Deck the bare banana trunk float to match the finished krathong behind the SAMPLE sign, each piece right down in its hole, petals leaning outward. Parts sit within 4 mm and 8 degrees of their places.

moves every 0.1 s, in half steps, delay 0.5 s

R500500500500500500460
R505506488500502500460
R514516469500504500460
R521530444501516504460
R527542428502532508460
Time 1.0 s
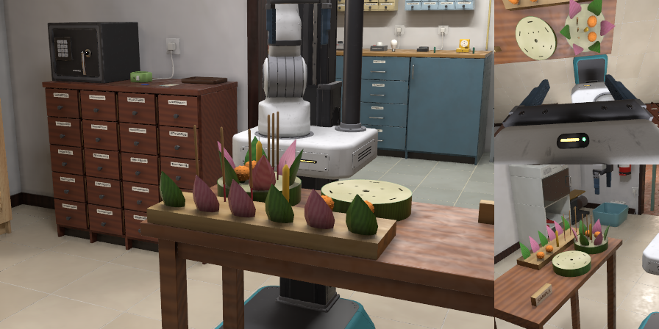C514 R528513589499600503410497543110e526437683

R532552418503546510500
R536554417503552510500
R538556414501554510500
R538556410498554513500
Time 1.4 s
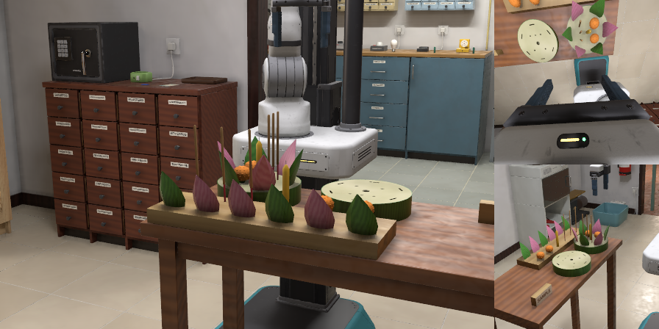C514 R531517583498600504412496548087e526437675

R537556410498554513500
R536556415498554513500
R532558418496554514500
R533560420494554514500
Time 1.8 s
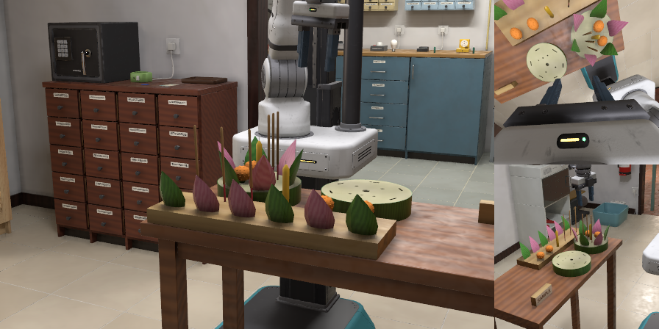C514 R538528565492599508436489576056e530441652

R532562418492554515500
R532562418492554515500
R532566418492554517500
R533568420490552517500
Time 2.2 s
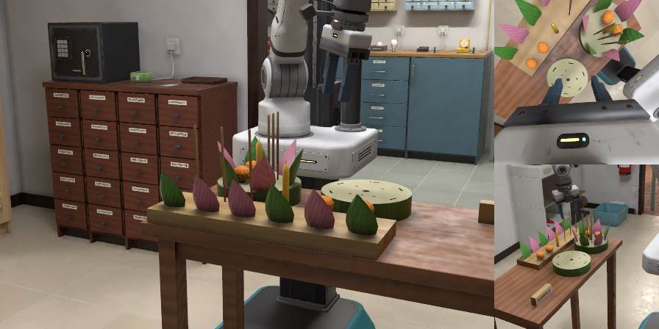C514 R545541547486598512473485595056e537451629

R529572427490546515500
R523574437491538511500
R512566455494524508500
R498552478497510503500
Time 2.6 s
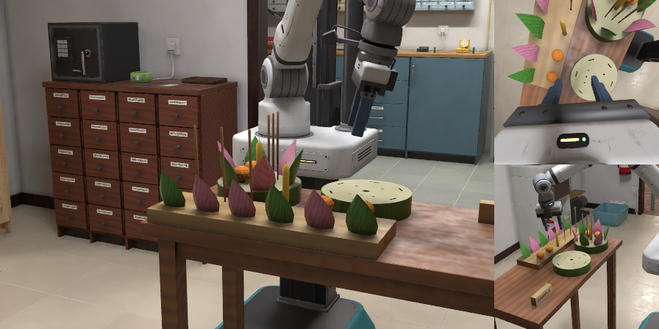C514 R552554530479597514515489598056e545468609

R493530496
R496510501498500501500
R500502500
hold
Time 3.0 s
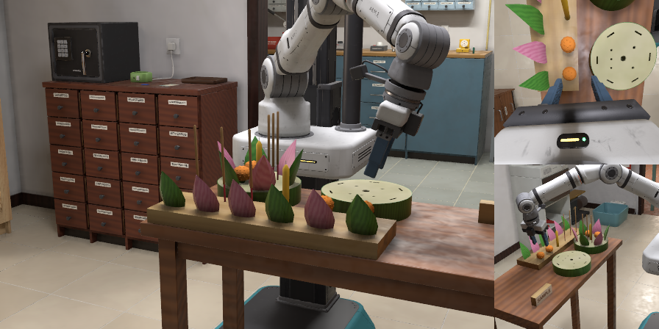C514 R557570517474595516542497590056e550489595

hold
hold
R489514497
R480528495
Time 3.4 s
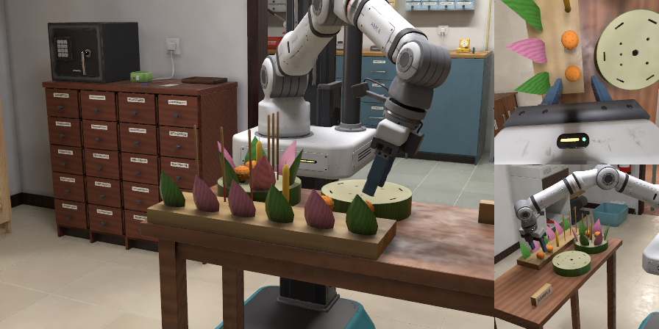C514 R556574516474595515544498590056e550491594

R477540498
R482542503
R487534504
R491526505500502500500
R496514501
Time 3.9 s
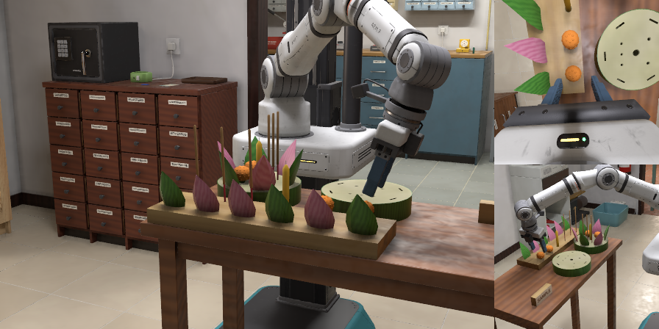C514 R554576516474595515543498590056e549492593

hold
hold
R501498502500500500477
hold
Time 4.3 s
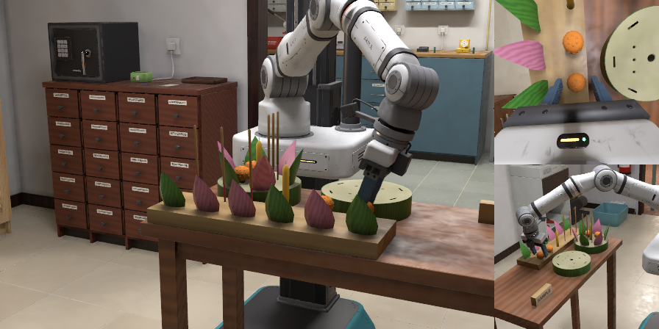C514 R551584516474595515544498590056e548493592

hold
hold
hold
hold
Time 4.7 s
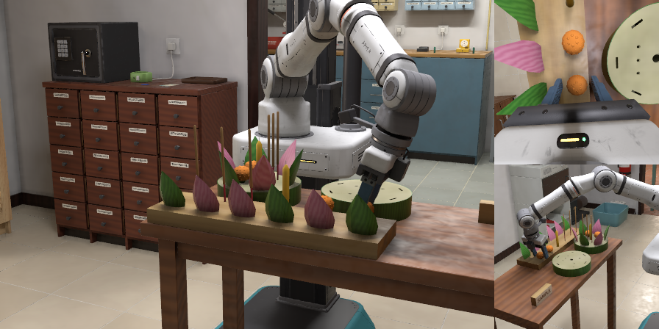C514 R550585516474595515544498590056e548494591

R500498500
R498484501
R498468501
R503460510
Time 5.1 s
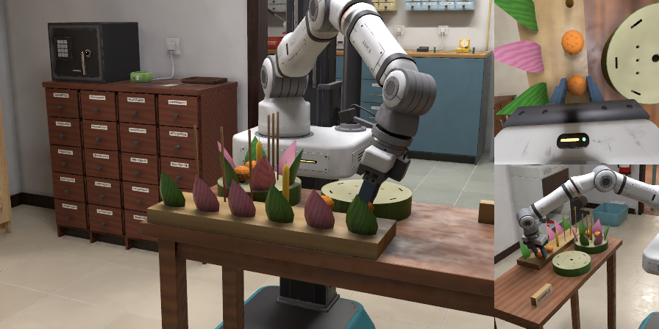C514 R550585516474595515544498590037e548494591

R509462524
R523464552500498500500
R535464577
R543466598500498500500
R543472606
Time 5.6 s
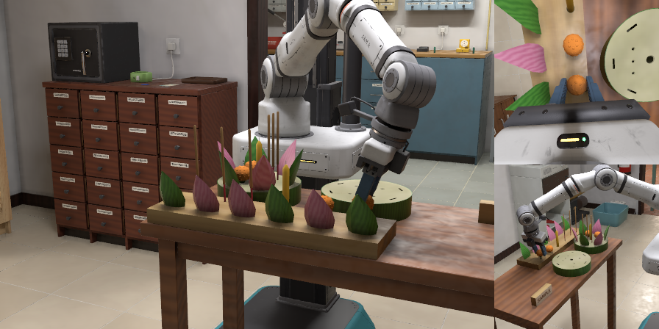C514 R550579517474595515544498590037e548490593

R541478607502498499500
R540486601502498499500
R533496584
R525508564
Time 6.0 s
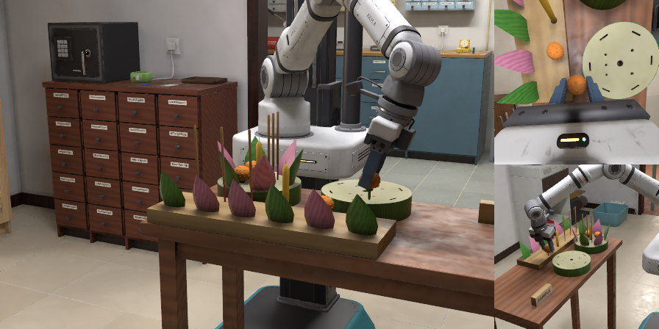C514 R557572532474595514543498590037e550475604

R514520533502500499500
R507526508
R502518499
hold
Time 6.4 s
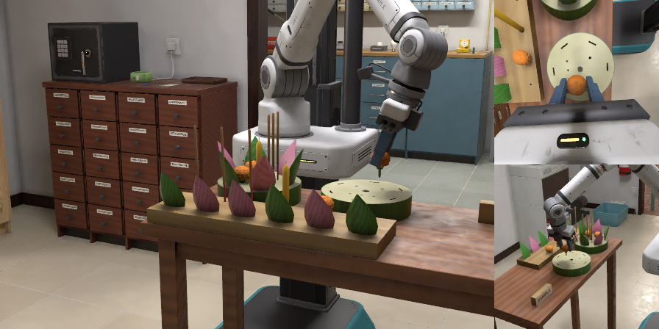C514 R565569553473595514542498591037e553463618

hold
hold
hold
R498504501
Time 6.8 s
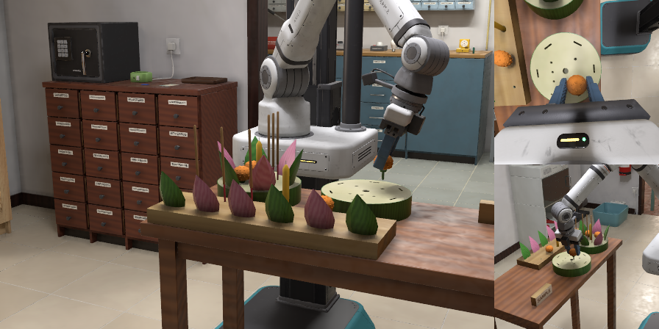C514 R567573558474595515542497591037e554463618

R498508501
R500510500
R500508500
R501508502
R500508500
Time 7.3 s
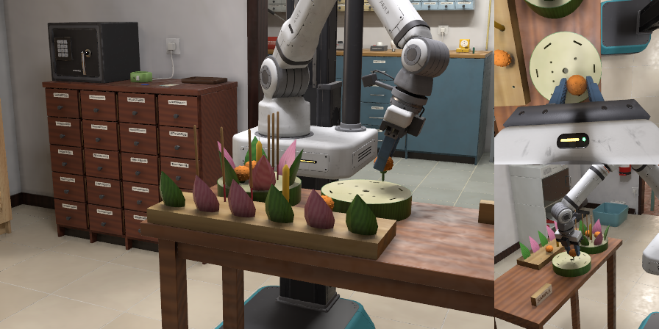C514 R567573558474595515542497591037e554463618

R500508500
R500508500
R498508501
R500510500
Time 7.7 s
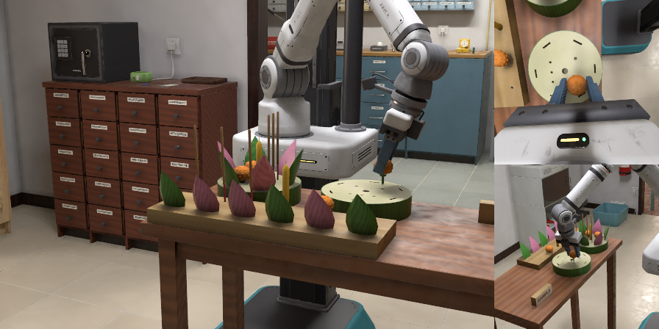C514 R567575558474595515542497591037e555464617

R500510500
R500510500
R500510500
R500512500
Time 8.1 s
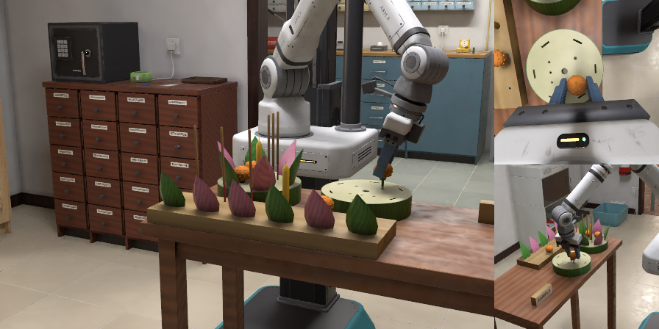C514 R567577558474595515542497591037e555465616

R500512500
R500510500
hold
hold
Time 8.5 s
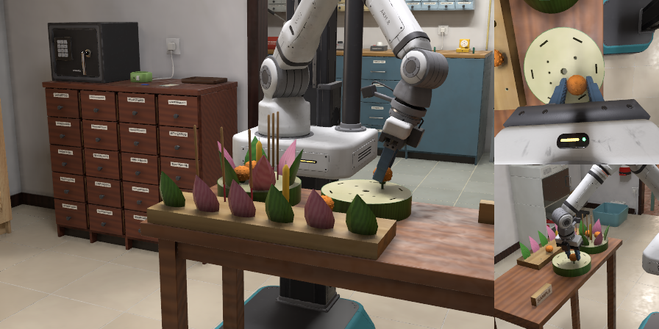C514 R567580558474595515542497591037e555466616

R500500500500500500514
hold
hold
hold
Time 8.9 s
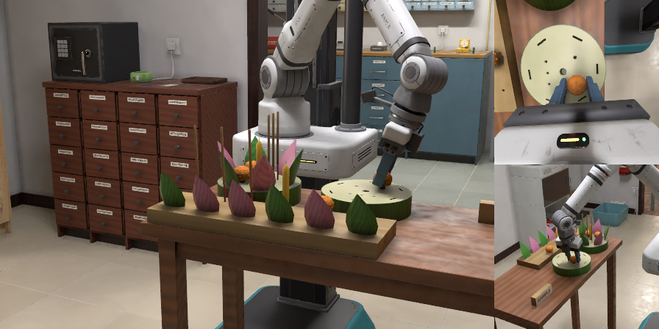C514 R567582558474595515542497591037e556467615

R500496500
R506478498
R510458493
R511448487
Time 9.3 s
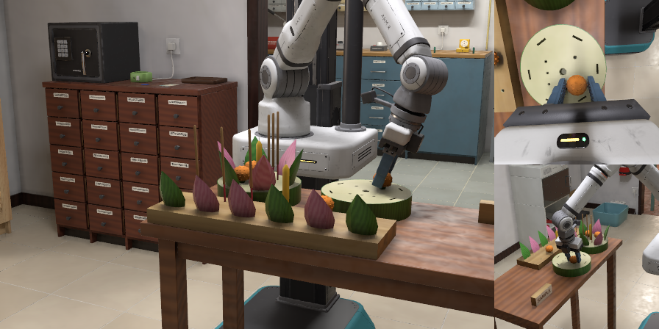C514 R567582558474595515542497591051e556467615

R501448475500500500505
R476458453
R450472433500502500500
R434488423
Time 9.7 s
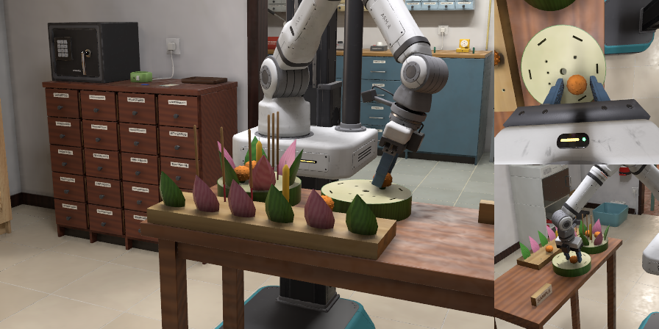C514 R568579557474595515542497591051e556465616

R428498423500502500500
R423506422
R421514423498502501500
R426522432
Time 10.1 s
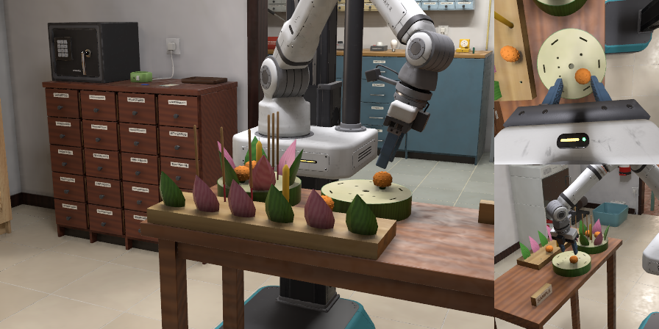C514 R565569550474595515542497591056e552466614

R436526444
R457528467
R476526488
R491516498
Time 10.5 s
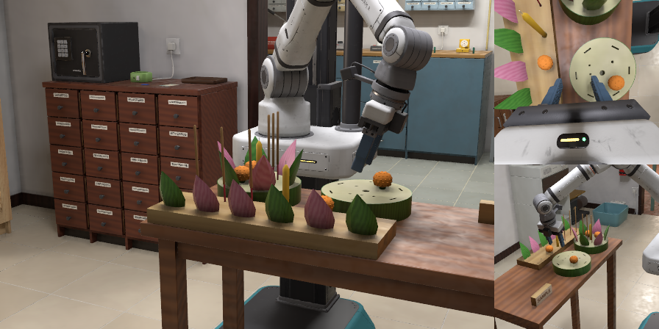C514 R549569533474595515543497590056e545474604

hold
hold
hold
hold
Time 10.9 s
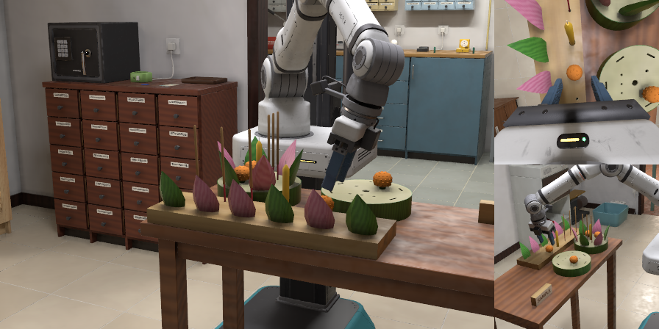C514 R538575523474595515544497590056e541480598

hold
R492520507500502500500
R483540513
R482546511
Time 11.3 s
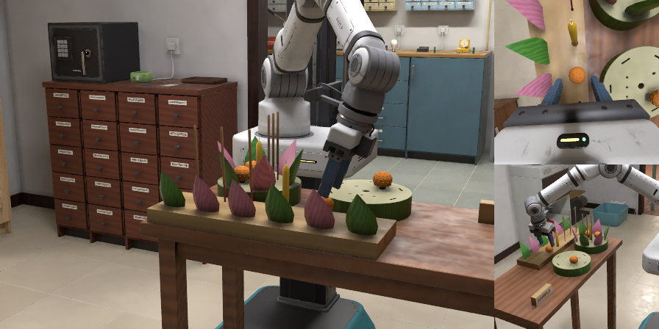C514 R537576523474595515544498590056e541481597

R489536505
R494518502
hold
hold
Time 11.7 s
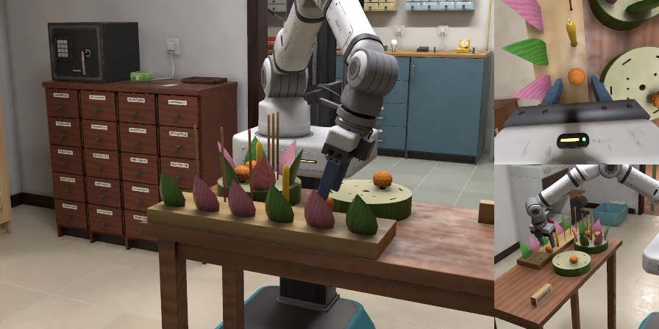C514 R535580524474595515544498590056e540481597

R501500502500500500477
hold
R500500500
hold
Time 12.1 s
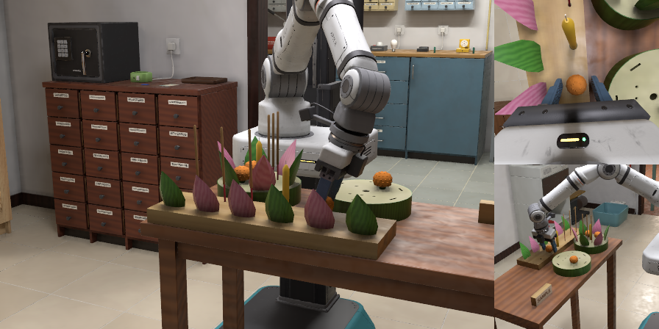C514 R534585525474595515544498590056e539483596

hold
hold
R500498500
R501484502
R501468504
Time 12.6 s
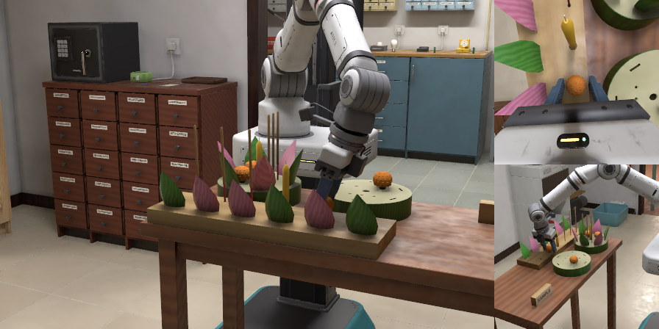C514 R534585525474595515544498590039e539483596

R505462511
R513464523
R527466549
R540468574502498499500
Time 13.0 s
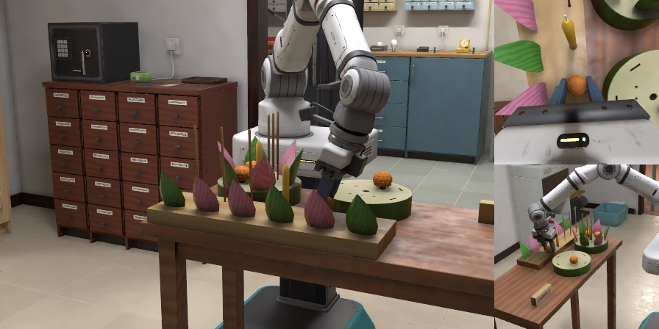C514 R534584525474595515544498590037e539482596

R548472588
R551478596500498500500
R555486597500498500500
R557492596502498499500
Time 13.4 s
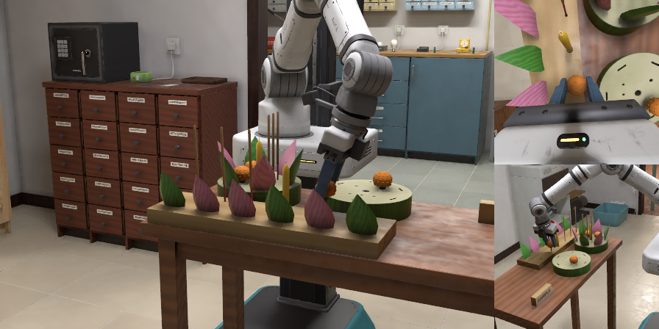C514 R537577530474595515544498590037e540475602

R548500578502498499500
R535508556
R520520532
R507526510
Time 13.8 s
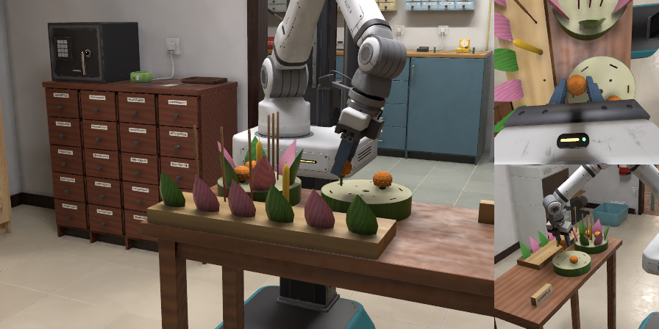C514 R548572550474595514542498591037e545462615

R500520500
R499506498
hold
hold
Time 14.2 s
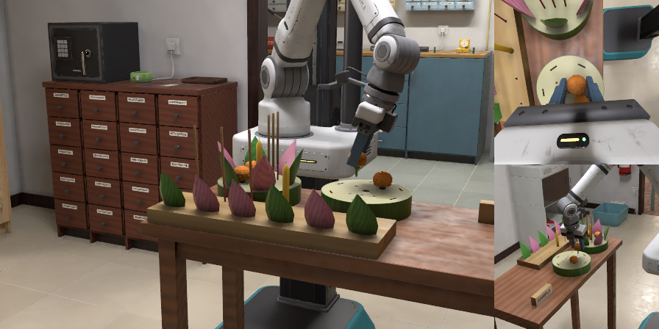C514 R556573563474595514541498591037e548458622

hold
R498502501
R496504501
R496508501
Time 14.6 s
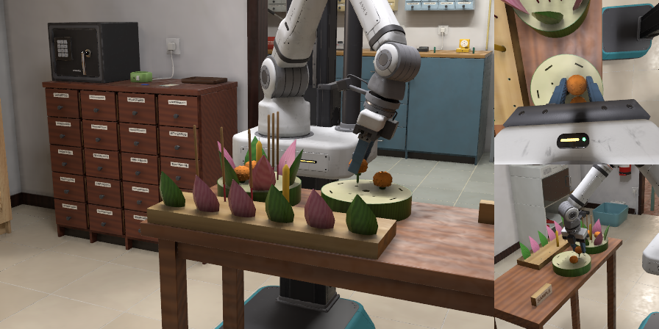C514 R556576563474595515542497591037e549459621

R498508501
R501508502
R501510502
R500510500
R500510500
R500510500
